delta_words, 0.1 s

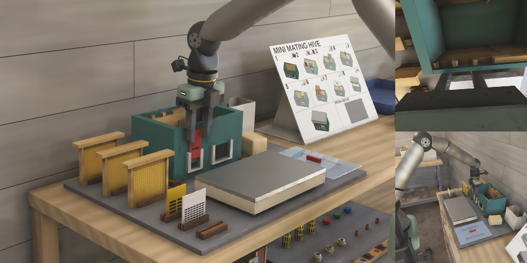R 12 429 1348, -4 100 4, 70 0 71, 39. Base. Camera 554, 1 30 95, 100 -3 0

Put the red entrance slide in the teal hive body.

R down 19 tipaway 0 close 5
